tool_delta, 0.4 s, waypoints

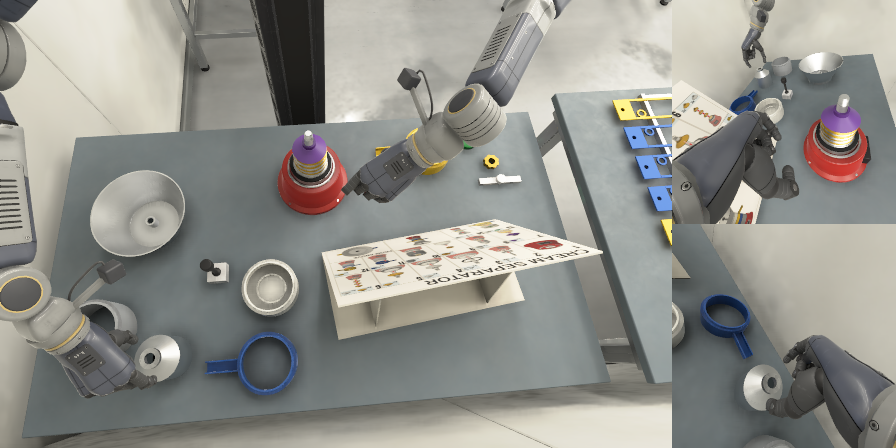R -320 661 -19, 0 100 0, 57 0 -82, 41, tips 15 8 125, 15 86 126, 6 44 74, -10 40 66, -22 39 60. L 65 618 312, -24 93 28, 75 0 66, 26, tips 16 -18 107, 16 -76 107, 6 -44 74, -10 -40 66, -22 -39 59. Base. Camera 791, 2 94 33, 100 -2 0

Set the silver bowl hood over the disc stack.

R500500521501500500493t500506500i500495500m500500500r500500500l500500500 L500500500500500500501t500500500i500500500m500500499r500500499l501500500 B500500500
